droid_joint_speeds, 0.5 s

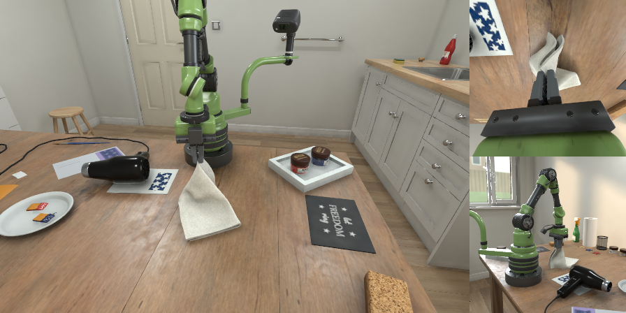R joints 37 29 135 -5 19 -11, 180 -136 126, 0 0 -100, 51 86 0, 4. Camera 669 -383 424, -70 53 -48, 60 80 0

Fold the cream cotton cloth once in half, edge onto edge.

[-0.27, 0.29, -0.23, 0.01, -0.07, 0.50, 0.96]
